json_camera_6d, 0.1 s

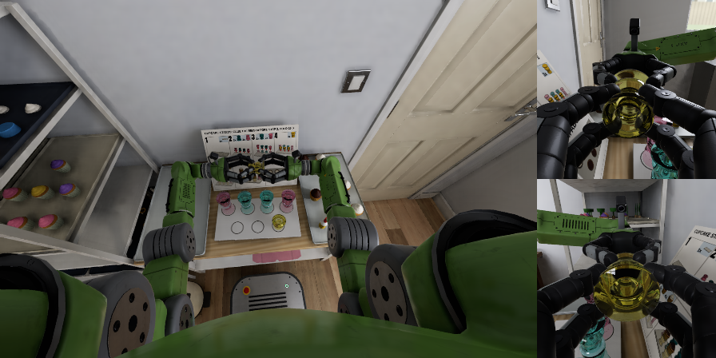R -26 -42 685, -100 1 1, 0 -84 55, 30, tips 18 -24 146, 18 22 146, -18 20 146, -18 -19 146. L -65 -43 685, 100 -7 5, 9 84 -54, 16, tips 19 18 145, 18 -14 146, -18 -13 145, -18 19 146. Base. Camera 789, 0 -55 -84
{"right": {"position": [-0.026, -0.042, 0.685], "rotation": [-0.012, -0.549, -0.836, 0.000, -0.836, 0.549], "gripper": 0.030, "thumb": [0.018, -0.024, 0.146], "index": [0.018, 0.022, 0.146], "middle": [-0.018, 0.020, 0.146], "ring": [-0.018, -0.019, 0.146]}, "left": {"position": [-0.065, -0.043, 0.685], "rotation": [0.004, -0.546, -0.838, 0.086, 0.835, -0.543], "gripper": 0.016, "thumb": [0.019, 0.018, 0.145], "index": [0.018, -0.014, 0.146], "middle": [-0.018, -0.013, 0.145], "ring": [-0.018, 0.019, 0.146]}, "base": [0.000, 0.000, 0.000]}

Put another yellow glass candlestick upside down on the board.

{"right": {"position": [-0.025, -0.042, 0.685], "rotation": [-0.011, -0.548, -0.836, 0.001, -0.836, 0.548], "gripper": 0.015, "thumb": [0.018, -0.014, 0.143], "index": [0.018, 0.003, 0.140], "middle": [-0.018, 0.004, 0.140], "ring": [-0.018, -0.001, 0.140]}, "left": {"position": [-0.066, -0.043, 0.685], "rotation": [0.003, -0.546, -0.838, 0.087, 0.835, -0.544], "gripper": 0.008, "thumb": [0.019, 0.021, 0.145], "index": [0.018, -0.014, 0.145], "middle": [-0.018, -0.014, 0.144], "ring": [-0.018, 0.017, 0.145]}, "base": [0.000, 0.000, 0.000]}
